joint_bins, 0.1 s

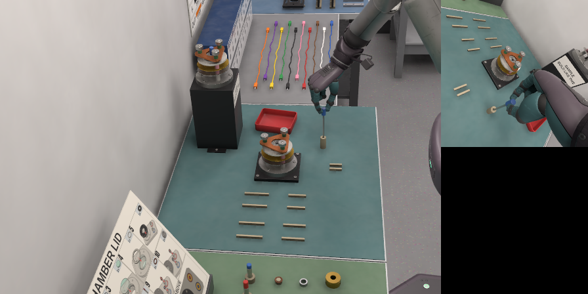R joints 11 34 -35 111 74 58 -126, 451 -173 145, 0 1 -100, 83 56 1, 1, tips 15 35 124, 16 57 125, 7 45 62, -10 43 55, -22 42 51. Torso joints 752. Base. Camera 308 1378 1180, 23 -77 -60, -97 -23 -8

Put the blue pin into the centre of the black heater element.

128 127 127 127 127 129 130 0 128 128 128 128 128 128 128 128 128 128 128 128 128 128 128 128 128 128 128
